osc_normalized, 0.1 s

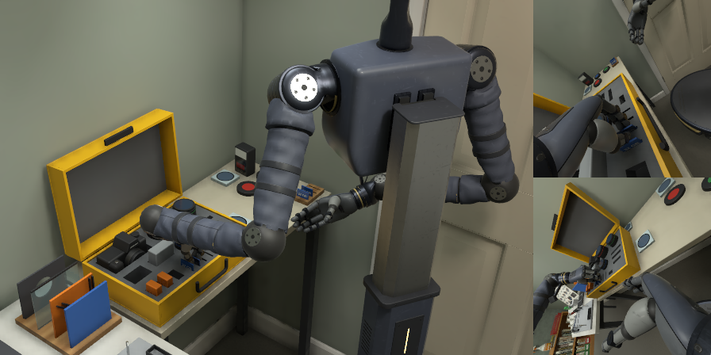R 174 113 161, -51 86 -9, 78 42 -46, 96, tips 15 -12 123, 21 106 124, 4 106 125, -13 107 122, -28 104 102. L 207 431 94, 6 -8 -99, -57 81 -10, 8, tips 15 -35 124, 24 -58 126, 6 -59 125, -10 -42 56, -22 -41 51. Base. Camera -1264 837 1290, 79 -32 -53, -36 -93 3

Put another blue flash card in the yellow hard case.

[0.000, 0.000, 0.000, 0.000, 0.000, 0.000, -1.00, 0.000, 0.000, 0.000, 0.000, 0.000, 0.000, 0.000, 0.000, 0.000, 0.000, 0.000, 0.000, 0.000, 0.000, 0.000, 0.001, 0.000, 0.020, 0.000, 0.000, 0.000, 0.72, 0.000, 0.000, 0.000, 0.000, 0.000, 0.000, 0.000, 0.000, 0.000, 0.000, -0.004, 0.020, 0.000, 0.008, 0.001, 0.000, 0.000, 0.000]
